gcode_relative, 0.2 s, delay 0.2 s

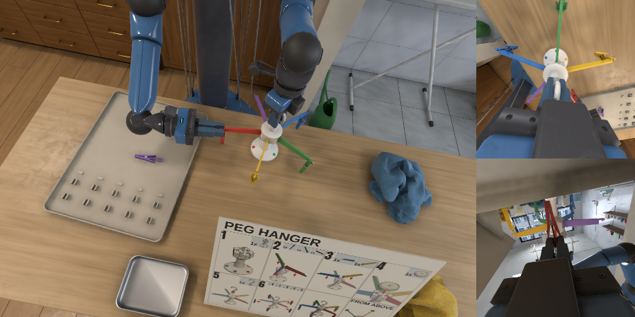R 455 -101 916, 27 96 -5, -96 28 0, 10. L 496 40 987, 0 0 -100, 53 -85 0, 11. Camera 852 -205 1556, -41 19 -89, 24 97 9

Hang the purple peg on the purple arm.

T1 G91 G1 X0.3 Y0.0 Z0.6 A0.0 B0.0 C0.0 S25.4
T2 G91 G1 X0.0 Y0.0 Z0.0 A0.0 B0.0 C0.0 S0.0
